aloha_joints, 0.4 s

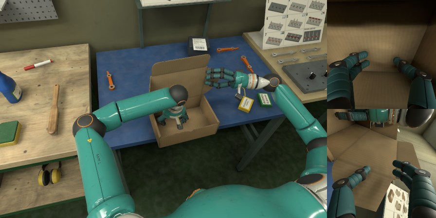R joints 51 60 -6 104 119 -47 -67, 571 -152 1046, 39 92 -10, -29 22 93, 50, tips 0 -34 145, 12 33 146, -12 33 146. L joints 106 41 -71 100 76 -88 -8, 519 5 871, 22 -3 -97, 0 100 -3, 55, tips 0 36 145, 12 -38 146, -12 -35 146. Torso joints 399. Base. Camera 23 181 1608, 60 -17 -78, -23 -97 3
[1.857, 0.708, -1.231, 1.743, 1.324, -1.538, -0.132, 0.44, 0.000, 0.036, 0.145, 0.012, -0.038, 0.146, -0.012, -0.035, 0.146, 0.899, 1.044, -0.100, 1.811, 2.081, -0.823, -1.165, 0.40, 0.000, -0.034, 0.145, 0.012, 0.033, 0.146, -0.012, 0.033, 0.146, 0.399, 0.000, 0.000, 0.000]

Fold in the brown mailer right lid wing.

[1.843, 0.705, -1.246, 1.743, 1.317, -1.533, -0.134, 0.45, 0.000, 0.040, 0.147, 0.012, -0.032, 0.148, -0.012, -0.036, 0.147, 0.895, 1.059, -0.078, 1.807, 2.100, -0.841, -1.159, 0.40, 0.000, -0.034, 0.145, 0.012, 0.033, 0.147, -0.012, 0.033, 0.146, 0.398, 0.000, 0.000, 0.000]
